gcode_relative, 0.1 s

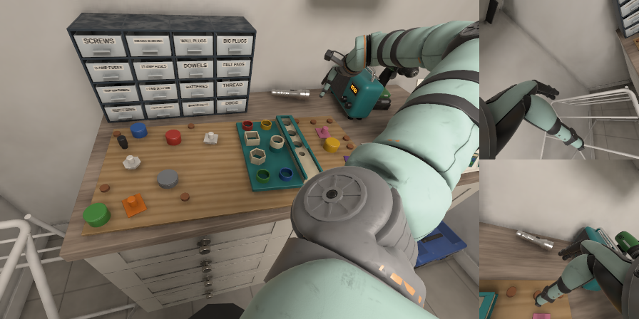R 280 -803 153, 28 7 -96, 31 -95 2, 80, tips 13 -7 104, 18 86 105, 4 86 105. L 480 201 369, 0 0 -100, -100 0 0, 81, tips 13 10 103, 18 -89 104, 3 -90 105. Base. Head -52 42. Camera 93 -67 491, 39 -58 -71, -78 -62 7

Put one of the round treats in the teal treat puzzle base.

T1 G91 G1 X-1.2 Y-2.1 Z-5.4 A-0.8 B3.2 C1.4 S79.7
